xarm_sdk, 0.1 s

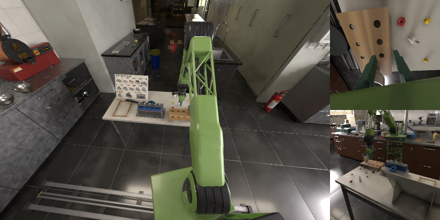R 824 -143 144, 0 0 -100, 100 -9 0, 42. Base. Camera 18 179 938, 68 -13 -72, -19 -98 0
arm.set_servo_cartesian([824.2, -142.5, 144.4, -179.9, 0.1, 84.7])
arm.set_gripper_position(346)
base.move(0.0, 0.0, 0.0)

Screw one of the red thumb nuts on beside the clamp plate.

arm.set_servo_cartesian([869.4, -114.7, 118.4, -179.9, 0.1, 92.2])
